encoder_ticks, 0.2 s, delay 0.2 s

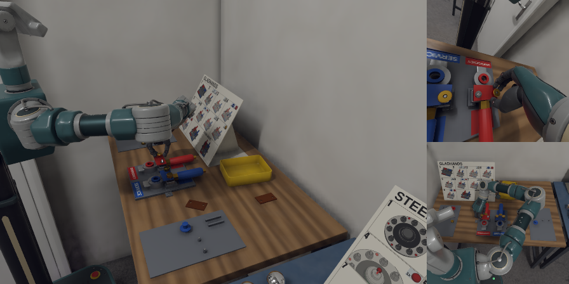R joints 98 44 -109 95 133 -77 -96, 451 -103 942, 0 0 -100, -73 69 0, 22, tips 15 28 124, 24 66 125, 6 66 125, -10 41 65, -21 39 59. Torso joints 681. Base. Camera 51 -1087 1530, 49 74 -46, 83 -56 -1
3168,2544,807,3129,3560,1169,960,22,15,28,124,24,66,125,6,66,125,-10,41,65,-21,39,59,681,0,0,2048

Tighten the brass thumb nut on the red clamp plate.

3165,2381,808,3061,3459,900,542,22,14,28,124,24,65,125,6,65,125,-10,40,66,-22,40,59,681,0,0,2048
